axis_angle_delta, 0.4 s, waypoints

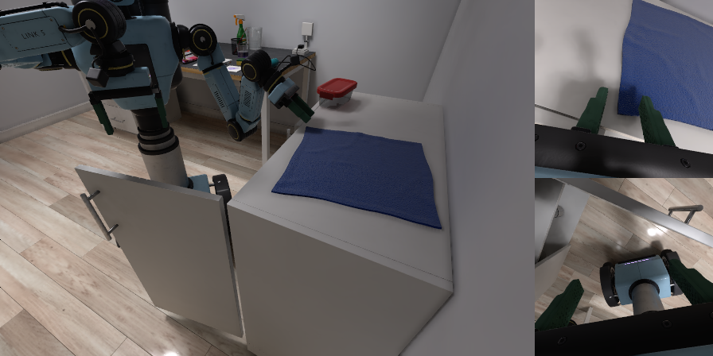R 420 34 893, 0 0 -100, 0 -100 0, 110. L 387 492 843, 52 61 -60, 79 -61 7, 41. Camera 1031 169 1155, -76 23 -61, 29 96 -1

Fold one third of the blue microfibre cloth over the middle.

right position: 0.0 0.0 0.0
left position: 2.1 0.7 -2.3; rotation: -0.75 0.66 -0.01 11.2
